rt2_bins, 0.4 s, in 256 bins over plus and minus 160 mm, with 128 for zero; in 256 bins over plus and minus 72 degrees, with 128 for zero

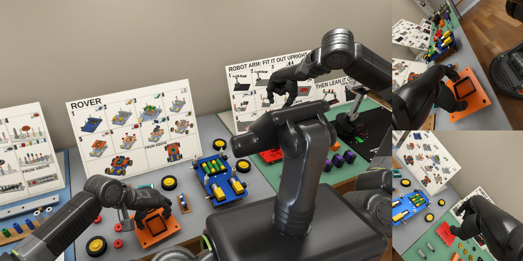R 409 -186 306, 0 0 -100, 92 40 0, 17, tips 15 24 124, 15 69 126, 6 44 74, -10 40 66, -21 40 59. L 307 232 37, 0 0 -100, -25 97 0, 60, tips 15 -10 124, 23 -85 125, 6 -85 125, -10 -40 66, -21 -39 60. Base. Camera -156 249 758, 73 -23 -64, -30 -95 0

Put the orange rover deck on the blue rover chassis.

0 128 128 128 128 128 128 207 128 128 128 128 128 128 128 128 128 128 128 128 128 128 128 129 127 126 128 128 128 95 128 128 128 128 128 128 128 128 128 128 128 128 128 128 128 128 128 128
